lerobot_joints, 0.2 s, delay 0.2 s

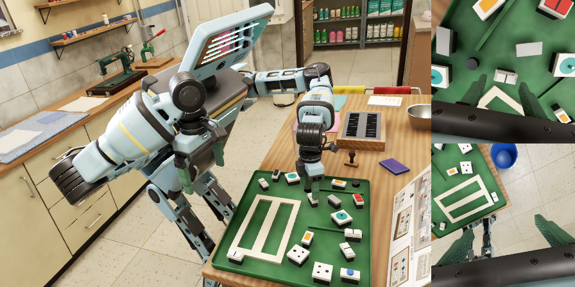R joints 161 68 -94 112 -61 115 -130, 381 -357 337, 0 0 -100, 0 -100 0, 110. L joints 128 14 -104 95 97 -77 -59, 486 12 65, 1 -1 -100, 66 -75 1, 58. Torso joints 370. Base. Camera 828 -805 757, -58 66 -48, 79 59 -16
{"right_j1.pos": 161.3, "right_j2.pos": 67.8, "right_j3.pos": -93.9, "right_j4.pos": 111.9, "right_j5.pos": -60.7, "right_j6.pos": 115.4, "right_j7.pos": -129.8, "right_grip.pos": 100, "left_j1.pos": 127.7, "left_j2.pos": 13.6, "left_j3.pos": -104.5, "left_j4.pos": 94.6, "left_j5.pos": 96.6, "left_j6.pos": -76.5, "left_j7.pos": -59.3, "left_grip.pos": 53, "t1.pos": 369.7, "forward.pos": 0.0, "left.pos": 0.0, "turn_left.pos": 0.0}

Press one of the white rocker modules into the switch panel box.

{"right_j1.pos": 161.4, "right_j2.pos": 68.1, "right_j3.pos": -94.3, "right_j4.pos": 112.0, "right_j5.pos": -60.9, "right_j6.pos": 115.4, "right_j7.pos": -130.0, "right_grip.pos": 100, "left_j1.pos": 127.4, "left_j2.pos": 13.3, "left_j3.pos": -104.6, "left_j4.pos": 94.2, "left_j5.pos": 96.3, "left_j6.pos": -76.3, "left_j7.pos": -59.3, "left_grip.pos": 53, "t1.pos": 370.6, "forward.pos": -0.1, "left.pos": 0.0, "turn_left.pos": 0.0}
